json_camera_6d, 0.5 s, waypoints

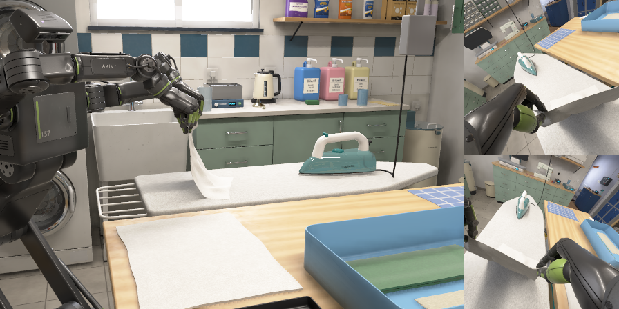R -132 -75 1364, 2 85 52, 100 -1 -2, 0, tips 10 43 124, 16 52 126, 7 45 63, -10 43 56, -22 42 51. L -130 -108 1547, 3 100 4, -99 3 -10, 0, tips 10 -44 122, 20 -48 123, 7 -45 63, -10 -43 56, -22 -42 51. Camera 462, 1 -97 -24
{"right": {"position": [-0.132, -0.075, 1.364], "rotation": [0.012, -0.521, 0.853, 1.000, -0.007, -0.018], "gripper": 0.000, "thumb": [0.010, 0.043, 0.124], "index": [0.016, 0.052, 0.126], "middle": [0.007, 0.045, 0.063], "ring": [-0.010, 0.043, 0.056], "little": [-0.022, 0.042, 0.051]}, "left": {"position": [-0.130, -0.108, 1.547], "rotation": [0.104, 0.037, -0.994, -0.994, 0.032, -0.103], "gripper": 0.000, "thumb": [0.010, -0.044, 0.122], "index": [0.020, -0.048, 0.123], "middle": [0.007, -0.045, 0.063], "ring": [-0.010, -0.043, 0.056], "little": [-0.022, -0.042, 0.051]}}

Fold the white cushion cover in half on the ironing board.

{"right": {"position": [-0.178, -0.047, 1.371], "rotation": [0.053, -0.517, 0.854, 0.991, 0.130, 0.017], "gripper": 0.000, "thumb": [0.017, 0.064, 0.116], "index": [0.021, 0.032, 0.116], "middle": [0.007, 0.045, 0.063], "ring": [-0.010, 0.043, 0.056], "little": [-0.021, 0.041, 0.051]}, "left": {"position": [-0.176, -0.082, 1.555], "rotation": [0.134, 0.044, -0.990, -0.985, -0.107, -0.138], "gripper": 0.000, "thumb": [0.016, -0.057, 0.117], "index": [0.019, -0.037, 0.117], "middle": [0.007, -0.045, 0.063], "ring": [-0.010, -0.043, 0.056], "little": [-0.022, -0.042, 0.051]}}
